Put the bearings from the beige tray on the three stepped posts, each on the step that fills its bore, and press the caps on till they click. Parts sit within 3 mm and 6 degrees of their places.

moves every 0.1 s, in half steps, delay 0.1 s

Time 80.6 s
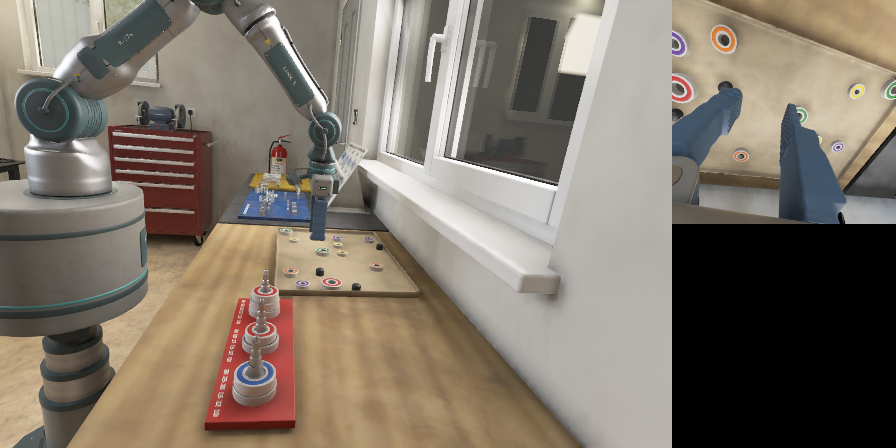C516 R494572478498600509489491599051e429441466

R517538563
R509538539
R502528517
R500516504
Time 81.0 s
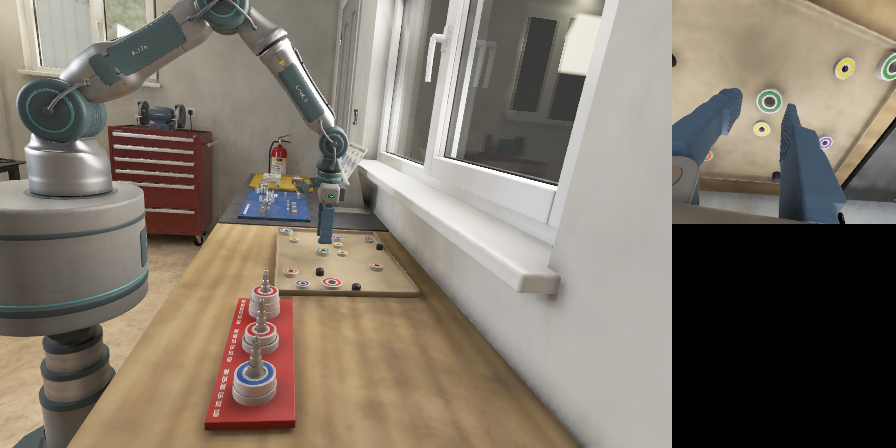C516 R498580490498599510489490599051e434448471

hold
hold
hold
hold
hold
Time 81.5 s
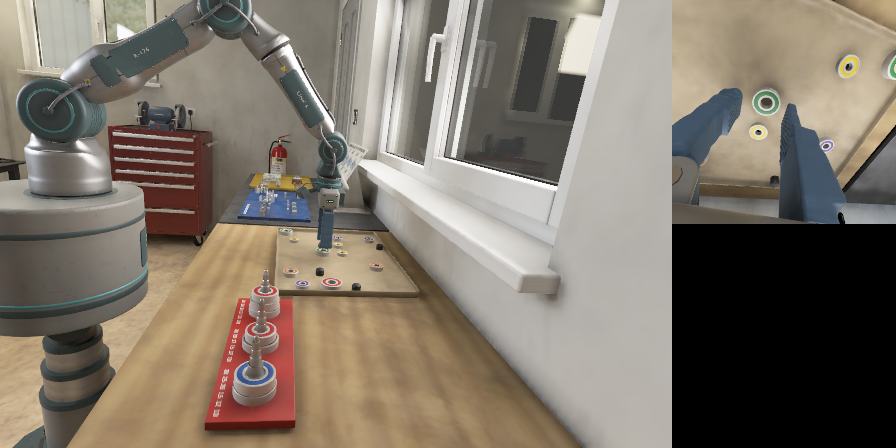C516 R498582490498599510489489599051e435448471

hold
R496506500500500500495
R496518498
R496526498
R498528499
R497522501
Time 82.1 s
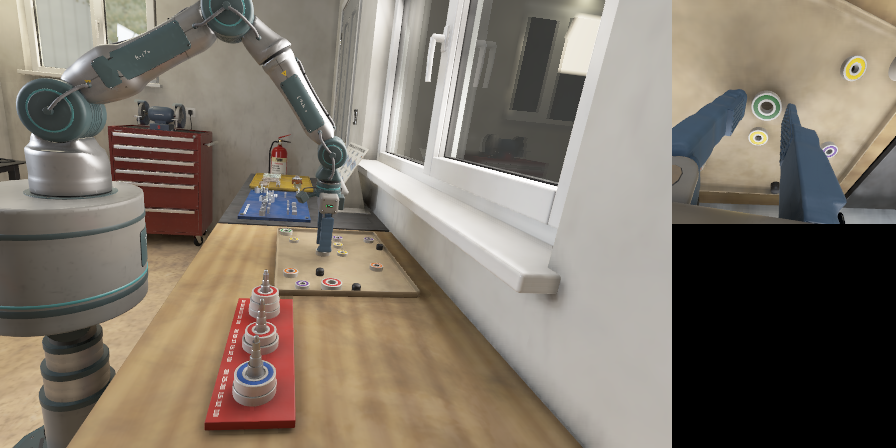C516 R498586490498599510489489599046e437452472

R496512500
hold
hold
R500498500
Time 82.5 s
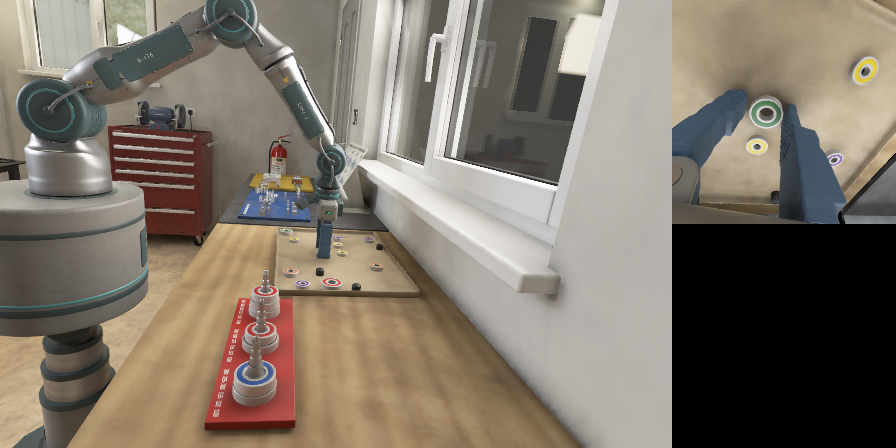C516 R498589490498599510489489599046e437453472

hold
R497498501501500498460
R497498501501500498460
R497498501500500500460
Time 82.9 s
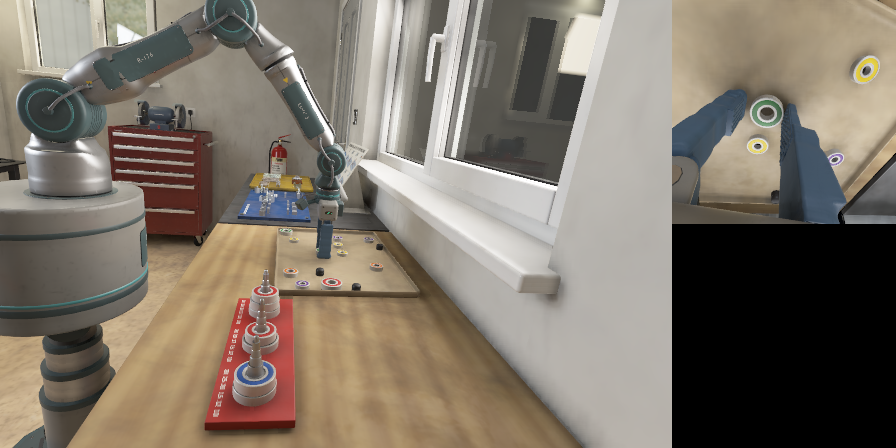C516 R498589490499599511489489599041e437453472

R497498501500500500490
R497496501500500500490
R497484501500500500490
R498466499
